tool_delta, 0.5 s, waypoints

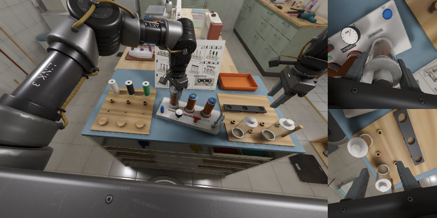R 434 351 310, 0 100 0, 34 0 94, 55. L 58 444 429, 0 100 0, -50 0 87, 56. Camera 1462, 0 80 60, 100 0 0

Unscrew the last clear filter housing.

R500501500500500501500 L498501499500500387490
